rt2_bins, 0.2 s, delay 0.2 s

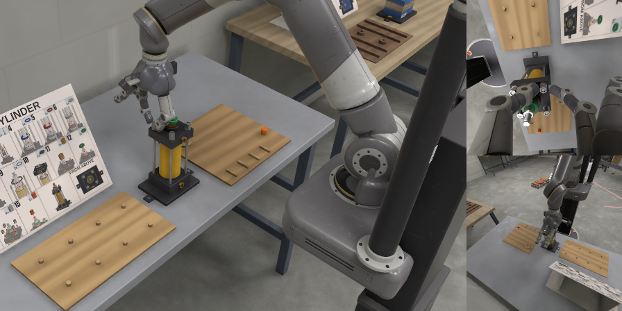R 622 63 219, 0 0 -100, 99 -17 0, 20, tips 0 -23 176, 30 122 160, 0 21 178, -30 125 157. Base. Camera -253 967 1101, 44 -65 -62, -78 -62 10

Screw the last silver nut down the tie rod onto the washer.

0 128 128 128 128 128 128 239 128 133 128 128 127 129 128 124 128 128 128 128 128 128 128
